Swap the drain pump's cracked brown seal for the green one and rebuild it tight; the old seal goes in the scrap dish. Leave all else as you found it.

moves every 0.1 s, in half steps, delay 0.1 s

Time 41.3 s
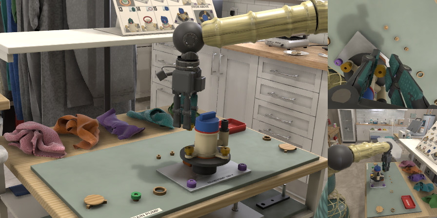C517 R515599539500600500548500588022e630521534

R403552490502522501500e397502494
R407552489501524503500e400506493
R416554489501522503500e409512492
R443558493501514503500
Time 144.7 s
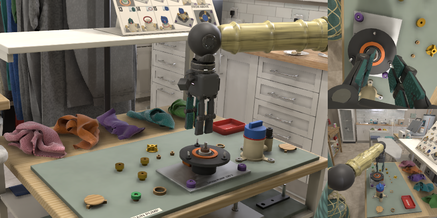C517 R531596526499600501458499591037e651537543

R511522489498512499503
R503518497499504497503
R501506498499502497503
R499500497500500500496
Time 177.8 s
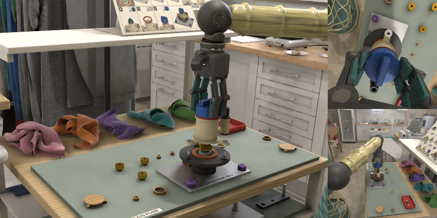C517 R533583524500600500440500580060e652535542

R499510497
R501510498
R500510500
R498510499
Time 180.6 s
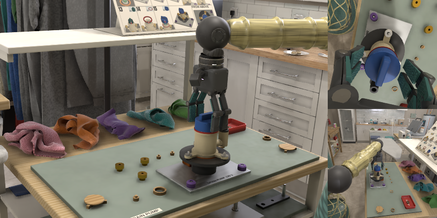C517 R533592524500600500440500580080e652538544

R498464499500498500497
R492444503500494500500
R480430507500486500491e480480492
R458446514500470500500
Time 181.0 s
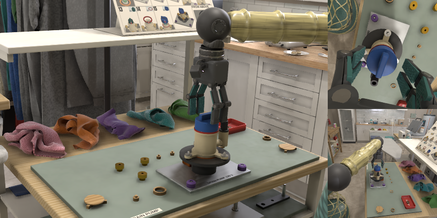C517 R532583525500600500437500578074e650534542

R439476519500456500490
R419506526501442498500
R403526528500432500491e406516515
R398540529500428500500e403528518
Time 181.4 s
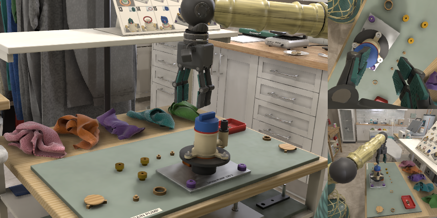C517 R518579529501600500414500550055e634535544

R403546533502430501493e408532515
R414556528501436503500
R425574522501446503500
R446588517501460503500e451544515
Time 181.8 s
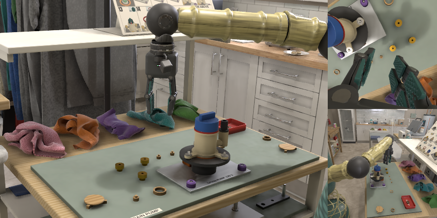C517 R498590536501600500400501503042e616542547

R466596510501474503500e472546517
R486582503501488503500e488536515
R498558499502496501503e498524510
R501532498500500500503
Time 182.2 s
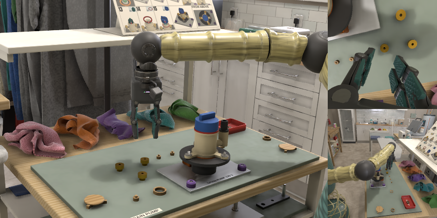C517 R492608538500600500401500487042e611549549

R501512498500500500503
R500502500500500500495
hold
hold
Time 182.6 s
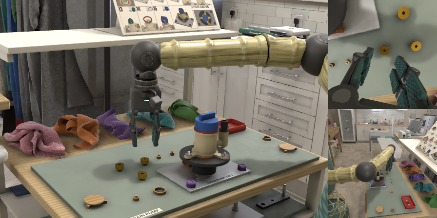C517 R492611538500600500401500486040e611550550

hold
R500514500
R500530500
R499546502
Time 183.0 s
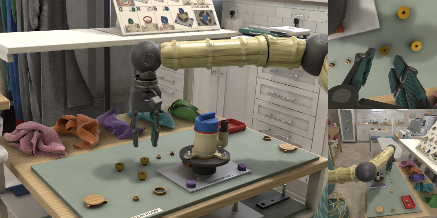C517 R492613538500600500401500487040e611551550

R499550502e500526511
R500544500e501522509
R500532500e500512504
R501514498
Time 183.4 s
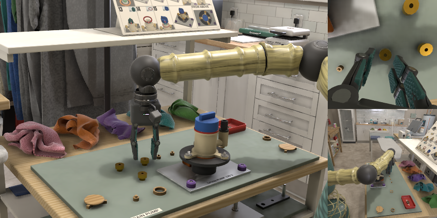C517 R492623538500600500401500486040e611555552

hold
hold
R500500500500500500476
hold
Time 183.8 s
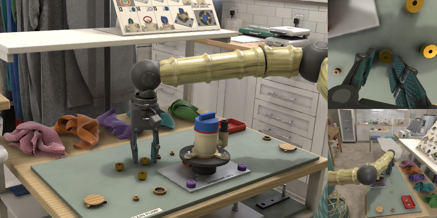C517 R492624538500600500401500486040e611555552

hold
hold
hold
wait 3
R501478498
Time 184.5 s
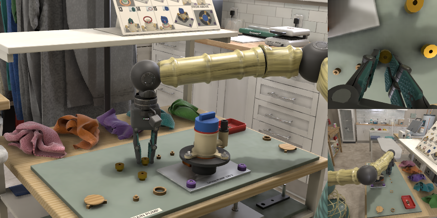C517 R492624538500600500401500486022e611555552

R503456499500498500500
R511440500502490501500e517482496
R523436502500478500500e529484498
R543438504500460500500e546492503
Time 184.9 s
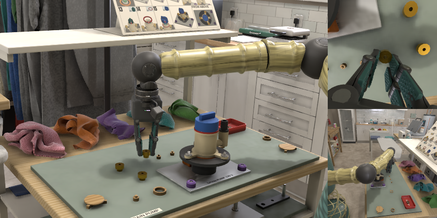C517 R494614538500600501402500481022e614551551

R564446502500442500500e562500507
R577450500500428500500e574506508
R583450502499424497500e577508507
R580452504499426497500e571510504
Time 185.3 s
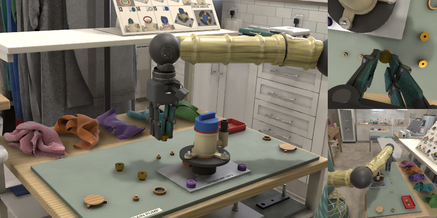C517 R508602539499600501420500440022e630552552

R572456503499432497500e566508502
R559466502499444497500e551508501
R545482501501458498500e538512502
R526510499501474498500
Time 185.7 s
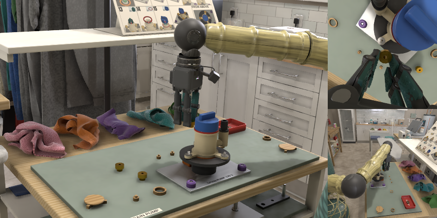C517 R522594540499600500455500411022e642554553

R511532500500488500500
R503540499498496499500
R501532498
R501516498
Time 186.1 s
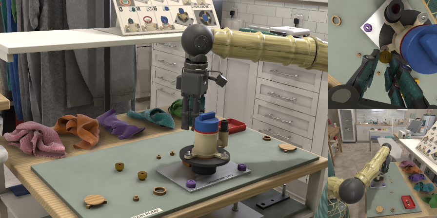C517 R525601540500600500463500407022e644557554

hold
hold
R499500497
hold
hold
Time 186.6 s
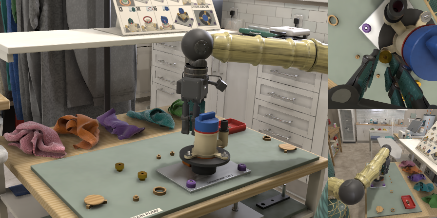C517 R525602539500600500463500407022e644558554

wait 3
R499502497
R496506499
R496510499
R498510499
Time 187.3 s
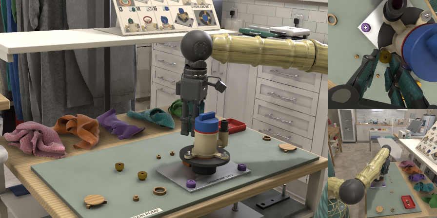C517 R524603539500600500463500407022e643558554

R500510500
R500512500
R500512500
R499508497
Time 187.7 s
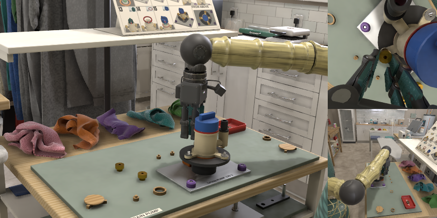C517 R525606539500600500463500407022e644559554

hold
hold
R503500503500544500500e504502500
R508496507500586500500
R512496507500604500500e515488495
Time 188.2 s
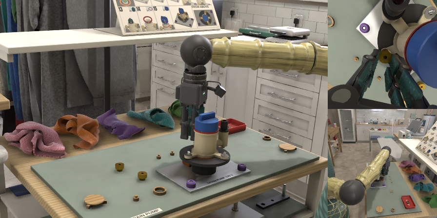C517 R525606540500600500444500417022e645558554

R515496506500604500500e517486494
R516494502500604500500e518484492
R517494500500606500500e518486492
R517494496500606500500e516484491
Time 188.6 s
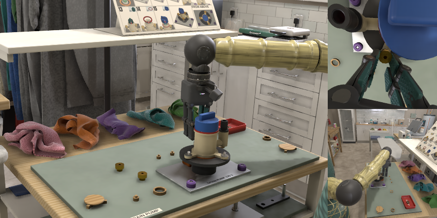C517 R528606542499600500402500480022e648555552

R516494493498604499500e516482491
R514494492498588499500e512484492
R508494490498564499515e509490495
R500496494498510499510e500500500
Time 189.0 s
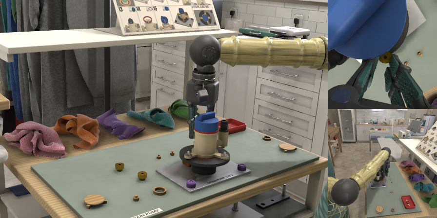C517 R531606542500600500412499547022e651553551

R492494499500446500500
R486498503500408500500e484512507
R484500502500398500500e479518509
R484502498501396498500e479516509
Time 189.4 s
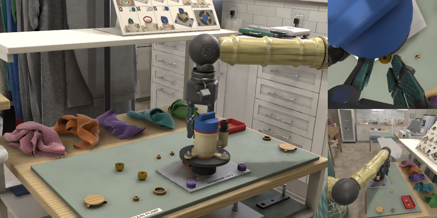C517 R529605542500600500400500508032e649555552

R483498495500396500500e482514508
R484498492500396500500e484514507
R487500490500396500500e484514507
R489500489500404500500e487512506
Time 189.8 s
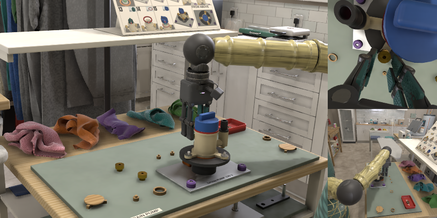C517 R526605541500600500424500435032e645558554

R493498491500426500500e492508503
R498498495500466500484
R505500504500532500500
R509500510500586500500e510490495
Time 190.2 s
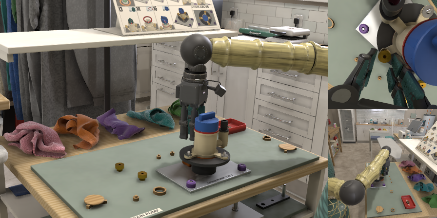C517 R525605540500600500455500411024e644558554

R513500510500606500500e515490495
R515500506500606500500e517488494
R516500502500606500493e518486492
R517500500500606500504e518486492
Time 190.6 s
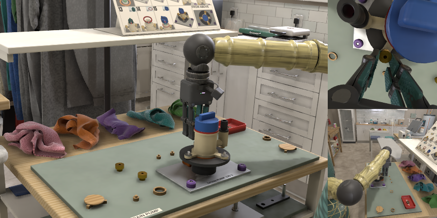C517 R527605542500600500406500467022e648556553

R516500498500604500500e516484491
R516500493500602500500e516488493
R513500494500582500500
R509500495498550499515
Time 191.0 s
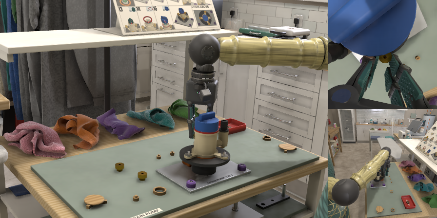C517 R531605542499600500409499540022e651553551

R499500497499490497509
R488500502501432498500
R483500504500402500500e484516509
R484500502500396500500e485522511
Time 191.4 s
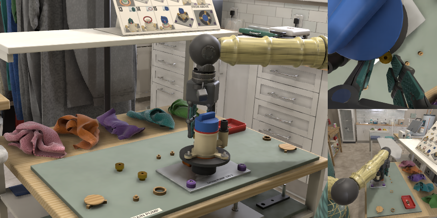C517 R530606542500600500402500521031e649554552

R486500499500396500500e484518509
R483500493500396500500e484514507
R485498490500396500500e484514507
R489500489500396500500e486516508
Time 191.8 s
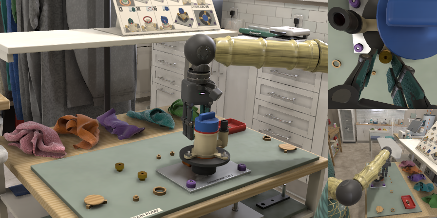C517 R527606541500600500416500446031e645557553

R493500491500410500500
R495500491500434500500
R497500497500486500484
R502500505499552502500e507498498
